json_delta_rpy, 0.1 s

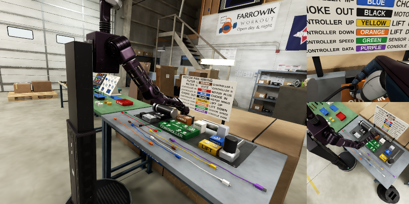R 638 -204 99, 38 53 -75, 87 -47 11, 1, tips 5 28 105, 15 45 104, 6 38 52, -9 36 47, -18 35 43. Base. Camera -332 -933 463, 64 73 -24, 77 -64 8

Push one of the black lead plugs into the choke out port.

{"arm": {"position": {"x": 0.0, "y": -0.1, "z": 1.2}, "grip": 0.00, "thumb": {"thumb_x": 1.1, "thumb_y": 0.6, "thumb_z": -0.6}, "index": {"index_x": -0.6, "index_y": 0.4, "index_z": 1.4}}}
